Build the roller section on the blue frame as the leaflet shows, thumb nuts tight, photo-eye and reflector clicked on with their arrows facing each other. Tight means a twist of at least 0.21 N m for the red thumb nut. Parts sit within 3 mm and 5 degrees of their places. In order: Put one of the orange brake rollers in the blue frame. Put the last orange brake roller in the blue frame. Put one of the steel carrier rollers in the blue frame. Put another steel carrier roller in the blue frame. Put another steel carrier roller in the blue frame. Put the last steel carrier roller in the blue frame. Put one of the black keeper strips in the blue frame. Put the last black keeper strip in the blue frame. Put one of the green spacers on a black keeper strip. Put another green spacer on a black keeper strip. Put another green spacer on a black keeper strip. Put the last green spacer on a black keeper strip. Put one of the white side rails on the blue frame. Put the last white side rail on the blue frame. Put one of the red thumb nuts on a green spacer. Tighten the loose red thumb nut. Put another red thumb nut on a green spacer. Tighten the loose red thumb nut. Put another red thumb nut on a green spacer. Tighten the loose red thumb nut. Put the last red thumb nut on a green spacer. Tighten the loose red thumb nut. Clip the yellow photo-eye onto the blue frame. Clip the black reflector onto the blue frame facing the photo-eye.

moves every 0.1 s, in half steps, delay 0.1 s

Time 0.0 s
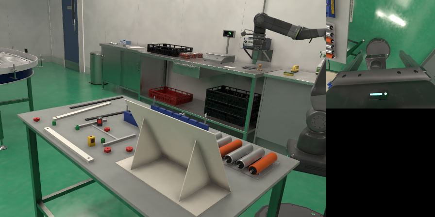C518 R633553643500600500537500593110e707506589

hold
R500494500
R500482500e500482500
R502466498e500464500
R502452498e500456500
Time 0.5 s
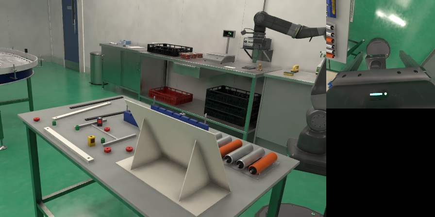C518 R633550643500600500537500593110e707505590

R500446500e498458500
R500452500e498458500
R500460500e500458500
R502462498e502458500
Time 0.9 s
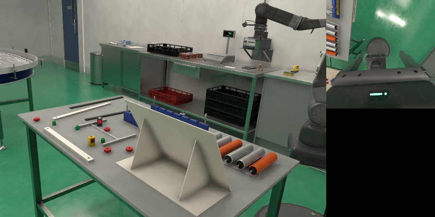C518 R633539643500600500537500593110e707495590

R502470498e502458500
R500484500e502472500
R500496500
hold
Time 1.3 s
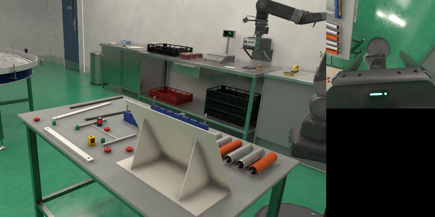C518 R633534643500600500537500593110e707487589

hold
hold
hold
B502498502
B505495505
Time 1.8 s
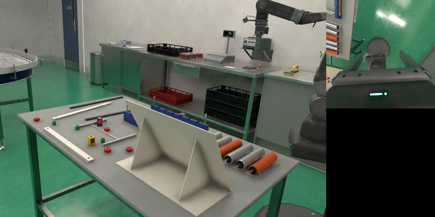C518 R633534643500600500537500593110e707487589

B509491510
B513487515
B517483520
B521479524
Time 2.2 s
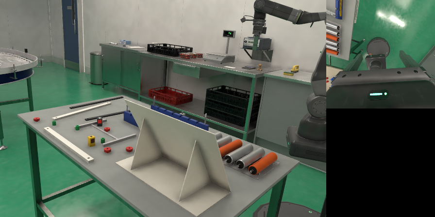C518 R629534645500600500534500594110e705487594

B524475528
B528472532
B532469536
B535466539
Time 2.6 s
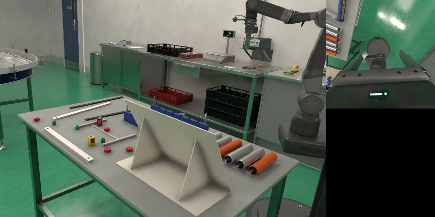C518 R618534650500600500526500597110e698487605

B538463543
B541460546
B544458549
B546456551
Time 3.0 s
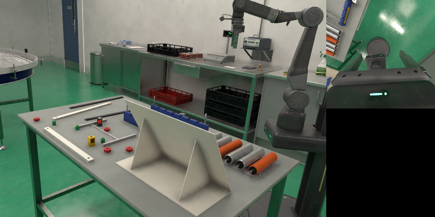C518 R600534657500600500513500599110e685487623

B548454553
B550453555
B551452557
B552451558
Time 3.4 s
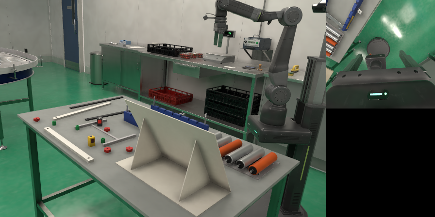C518 R577534662500600500497500600110e666487642

B553450559
B553450559
B553450559
B553450558
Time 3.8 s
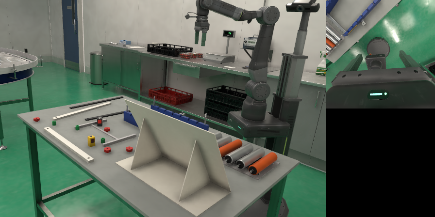C518 R550534663500600500479500598110e642487659

B553450558
B552451557
B550453556
B548455553
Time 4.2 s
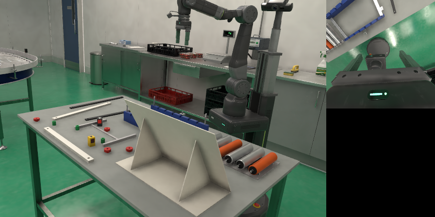C518 R524534659500600500462500593110e615487671

B546456551
B544458549
B541460547
B538463543
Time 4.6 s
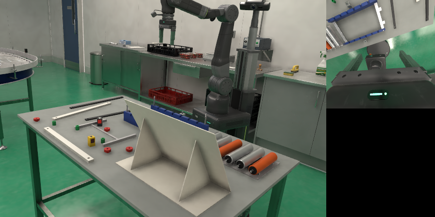C518 R502534652500600500448500585110e590487678

B535466540
B532469536
B529472532
B525475528
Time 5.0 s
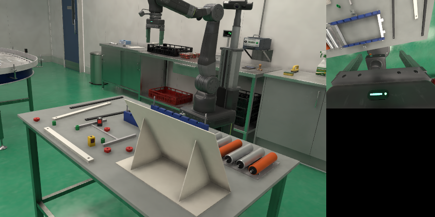C518 R486534643500600500438500578110e570487680

B521478524
B517482520
B513487516
B509491511
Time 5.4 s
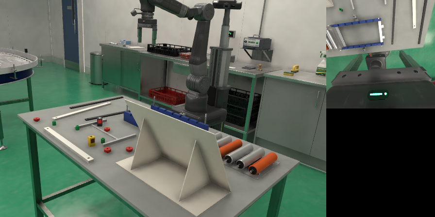C518 R476534637500600500432500573110e557487681

B505495506
hold
hold
hold
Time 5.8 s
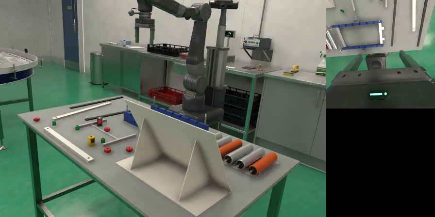C518 R474534635500600500431500572110e554487681

B507500501
B519500502
B527501502
B524501502
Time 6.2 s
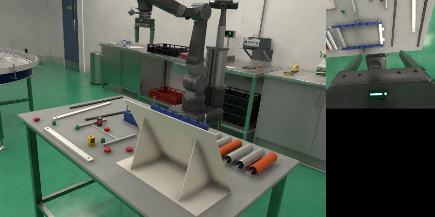C518 R472533633500600500430500572110e551487678

hold
hold
hold
hold
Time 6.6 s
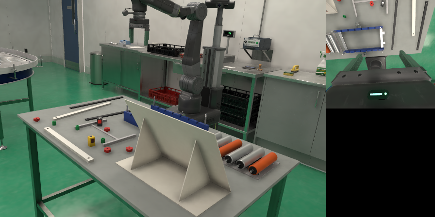C518 R467534628500600500430500572110e547487674

hold
hold
hold
R502498500
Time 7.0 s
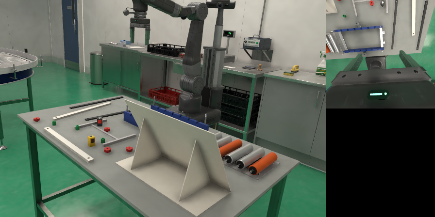C518 R468534628500600500430500572110e547487674

R504488498
R510482492
R529496475
R550514456
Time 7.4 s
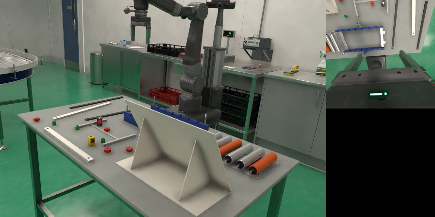C518 R469532626500600500430500572110e547487674

R565528441
R573538435500500500460
R575542432500500500460
R575542430498500500460
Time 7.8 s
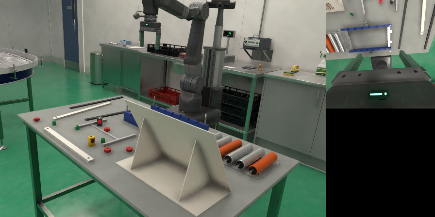C518 R484539613500600501430499572110e550487676

R573540431
R575540432498500498460
R575542430500500498477
R575542430
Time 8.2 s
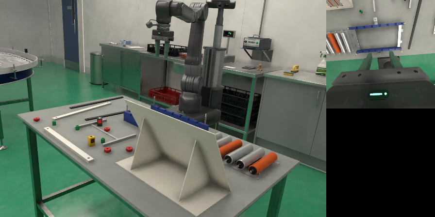C518 R500548598499600500430499572047e550487677

R573542431
R573542431
R575542430
R575542430
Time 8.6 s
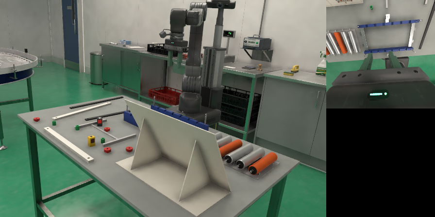C518 R516557583499600501430499572047e548487670

R573542431
R573542431
R575542430
R575542430
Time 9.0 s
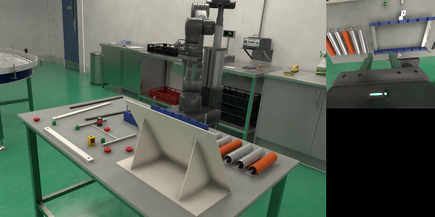C518 R533566568499600501430499572047e549488658

R573542431
R573542431
R573540431
R573540431
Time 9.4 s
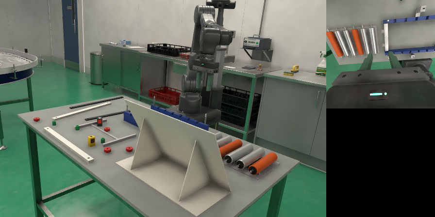C518 R549575553499600501430499572047e553492643

R573542433
R573542433
R571540433
R571540433
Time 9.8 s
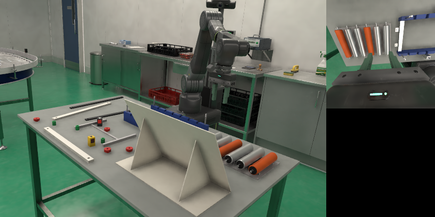C518 R566585537499600501430499572047e560499628

R573542433
R573542433
R573540433
R573540433
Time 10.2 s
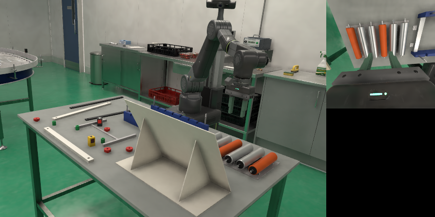C518 R582594522500600501430499572047e569510613

R571544433
R569550435
R565560441
R560568447
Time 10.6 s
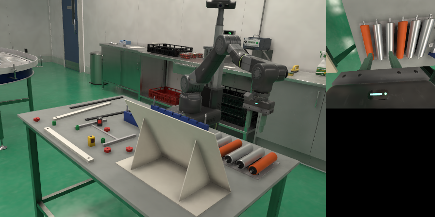C518 R598604507500600501430499572047e579526598

R546578458
R533582468
R517566483
R506544496
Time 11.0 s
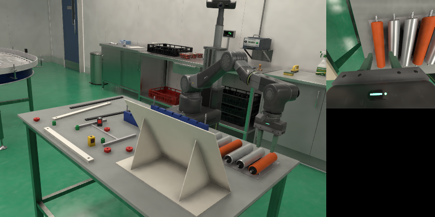C518 R607622498500600501430499572047e587544588

R500524502
R500512502
hold
hold
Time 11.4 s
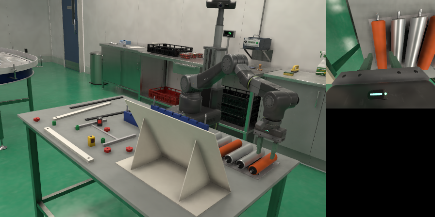C518 R608627498500600501430500572047e588548586

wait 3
R498496504
R498496506
hold
hold
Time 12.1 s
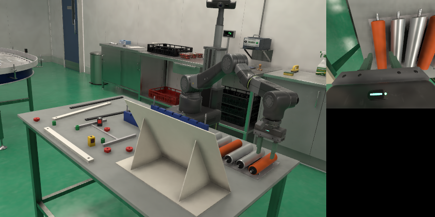C518 R607627498500600500430500572047e587547587

hold
R500512502
R500526502
R500538502
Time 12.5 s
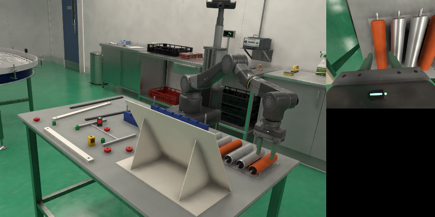C518 R607629498500600500430500572047e588547587

R500540502498500500500
R500534502
R500520502
R498510504
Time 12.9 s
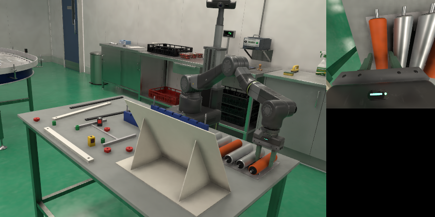C518 R608637498500600500430500572047e588550585

hold
hold
R500496502500500500477
hold
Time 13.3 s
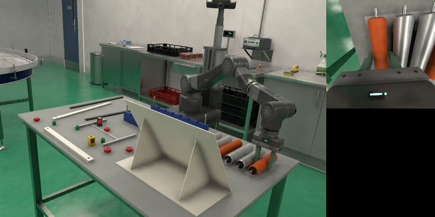C518 R607637499500600500430500572047e588550585

hold
hold
hold
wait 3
R498480502
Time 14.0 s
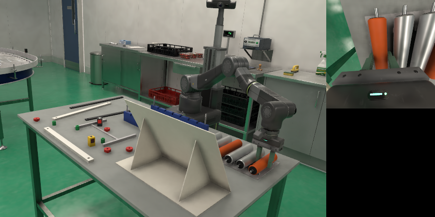C518 R608637499500600500430500572039e588550585

R498458504
R490440510
R481438523
R460446542
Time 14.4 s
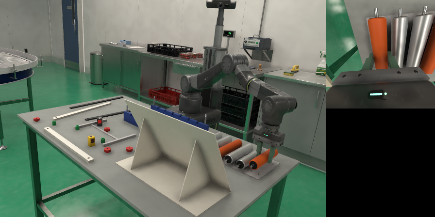C518 R607630499500600500430500572039e587546587

R441458561
R429468573
R425472576
R425474576
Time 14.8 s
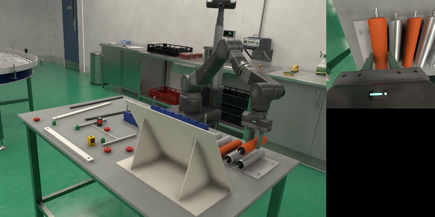C518 R595621511500600499430500572039e580528596

R427474575
R427474575
R425474576
R425474576
